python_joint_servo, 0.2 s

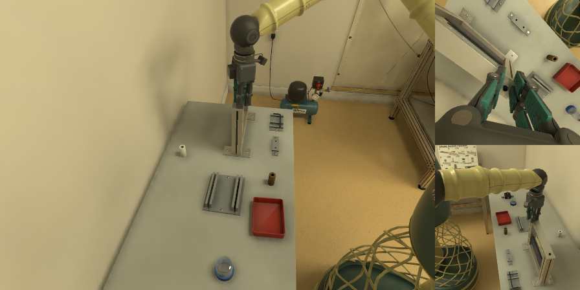R joints 131 40 47 103 118 71 12, 743 -223 261, 0 0 -100, -56 83 0, 19. Torso joints 630. Base. Camera 530 510 799, 28 -65 -71, -93 -36 -3
arm.servo_j([2.284, 0.693, 0.813, 1.794, 2.057, 1.238, 0.214])
arm.gripper.move(0.019)
torso.move(0.630)
base.move(0.000, 0.000, 0.000)

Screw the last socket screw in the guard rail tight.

arm.servo_j([2.238, 0.722, 0.876, 1.780, 2.020, 1.283, -0.230])
